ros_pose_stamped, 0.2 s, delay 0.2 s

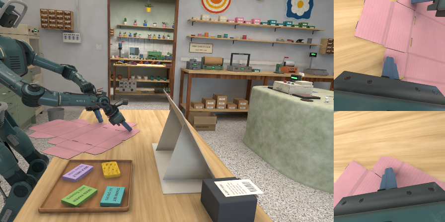R 714 -230 818, 65 16 -74, 18 -98 -6, 0. L 555 -72 818, 39 -38 -84, -54 -83 12, 0. Base. Camera 654 -1499 1244, 19 95 -24, 98 -19 5
right_pose: {position: {x: 0.7135, y: -0.2302, z: 0.8184}, orientation: {x: -0.930, y: -0.074, z: -0.356, w: 0.059}}
right_gripper: {position: 0.0000}
left_pose: {position: {x: 0.5554, y: -0.0719, z: 0.8182}, orientation: {x: 0.925, y: -0.255, z: 0.247, w: 0.135}}
left_gripper: {position: 0.0000}
base: {forward: 0.0000, left: 0.0000, turn_left: 0.000}

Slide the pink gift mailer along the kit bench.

right_pose: {position: {x: 0.7126, y: -0.2362, z: 0.8078}, orientation: {x: -0.934, y: -0.072, z: -0.345, w: 0.052}}
right_gripper: {position: 0.0002}
left_pose: {position: {x: 0.5497, y: -0.0663, z: 0.8287}, orientation: {x: 0.929, y: -0.253, z: 0.237, w: 0.126}}
left_gripper: {position: 0.0004}
base: {forward: 0.0000, left: 0.0001, turn_left: 0.000}
